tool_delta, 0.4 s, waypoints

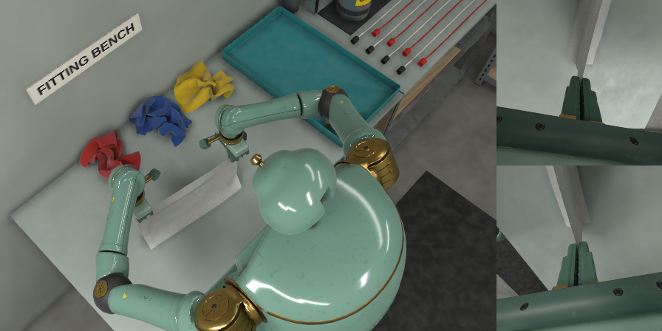R -41 1404 827, 0 100 1, -60 -1 80, 2. L -305 1403 629, 0 100 0, 60 0 -80, 2. Base. Camera 2330, 1 87 49, 100 -1 0

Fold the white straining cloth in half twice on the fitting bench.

R495485475500500493502 L506524477500500494503 B500500500
